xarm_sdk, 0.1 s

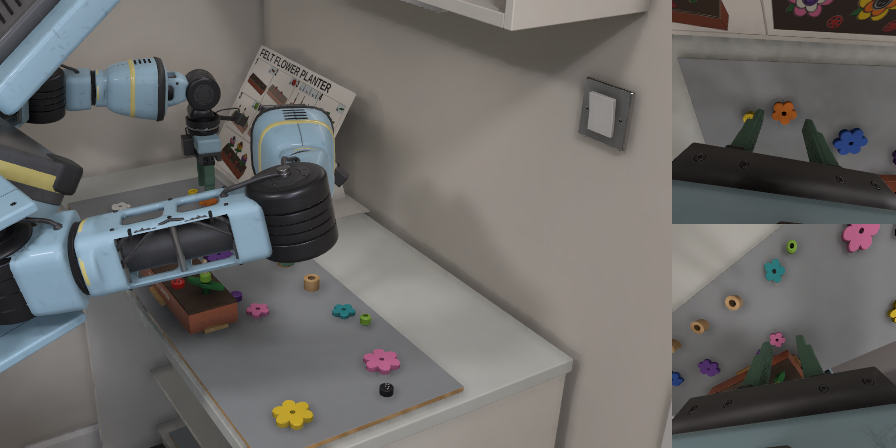R 525 -181 134, -1 1 -100, -46 -89 0, 34. L 673 285 49, 0 0 -100, -35 -94 0, 54. Base. Camera -214 -1161 784, 59 68 -44, 76 -65 1
right.set_servo_cartesian([525.1, -181.4, 134.3, -179.9, 0.4, -27.4])
right.set_gripper_position(260)
left.set_servo_cartesian([673.3, 284.9, 49.2, 179.9, 0.0, -20.7])
left.set_gripper_position(418)
base.move(0.0, 0.0, 0.0)

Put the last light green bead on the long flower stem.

right.set_servo_cartesian([556.4, -214.1, 127.4, -179.9, -0.1, -33.4])
left.set_servo_cartesian([673.2, 284.9, 49.3, 179.9, 0.0, -20.7])
base.move(0.0, 0.1, 0.0)
